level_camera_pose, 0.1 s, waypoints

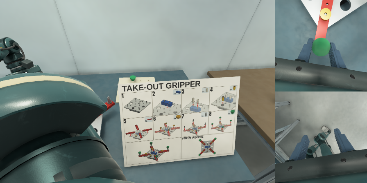R 485 357 -226, 0 100 0, -5 0 -100, 60. L -418 386 428, 31 91 -26, -64 0 -77, 37. Base. Head 50 40. Camera 524, 0 64 77, 100 0 0
R621589193500600500495500400060 L396596357531591474436500423037 B500500500 E500500

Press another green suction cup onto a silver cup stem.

R621589193500600500496500400060 L396598357531591474436500423000 E498499
